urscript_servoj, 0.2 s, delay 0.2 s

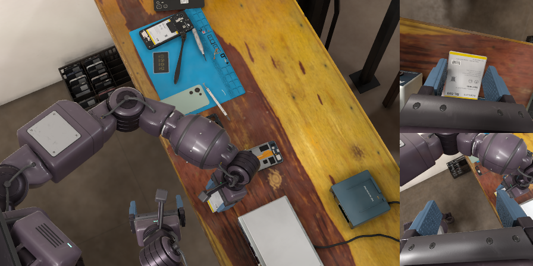R joints 120 66 -51 135 87 -55 -146, 541 22 1118, 23 77 -60, 96 -29 -2, 94. L joints 104 43 -68 78 -81 100 -122, 721 70 809, -42 0 -91, 0 100 0, 62. Torso joints 90. Camera 490 -422 2600, 14 36 -92, 91 -42 -3
servoj([2.0915, 1.1548, -0.8905, 2.3639, 1.5176, -0.9664, -2.5555]) # right
rq_move(0) # right
servoj([1.8207, 0.7580, -1.1895, 1.3602, -1.4198, 1.7486, -2.1250]) # left
rq_move(87) # left
set_torso([0.090])

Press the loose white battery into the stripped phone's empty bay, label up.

servoj([1.8112, 0.7712, -1.1641, 1.3447, -1.3932, 1.7205, -2.0131]) # left
rq_move(115) # left
